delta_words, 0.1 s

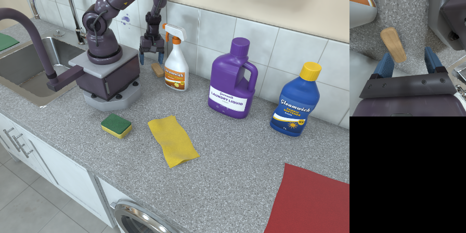R -108 600 963, -11 99 -12, -95 -14 -29, 73. Camera 671, 0 70 71, 100 1 0

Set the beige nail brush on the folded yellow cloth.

R right 15 down 19 away 7 tipnear 1 cw 1 tipright 6
